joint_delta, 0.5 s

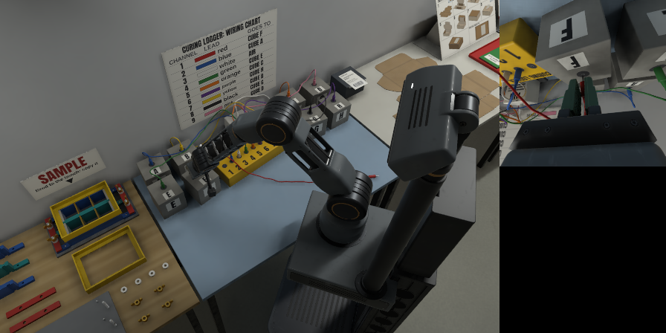R joints 1 36 105 -54 22 84, 586 -65 139, 40 -31 -86, 60 80 -2, 10. Torso joints 549. Base. Camera 79 667 1242, 24 -57 -78, -94 -34 -4

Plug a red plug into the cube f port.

R499511501465494537490 B500500500
